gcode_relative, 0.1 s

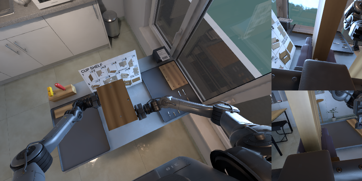R 306 2 224, 4 100 4, 100 -4 0, 20. L 485 40 224, -4 -100 0, -100 4 0, 20. Base. Camera 208 -21 966, 30 -13 -94, -40 -92 0

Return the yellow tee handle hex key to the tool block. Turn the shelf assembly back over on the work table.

T1 G91 G1 X-0.1 Y-0.6 Z-0.4 A0.0 B-0.8 C0.1 S0.0
T2 G91 G1 X-0.6 Y-0.1 Z1.9 A-0.1 B-0.7 C0.0 S0.0
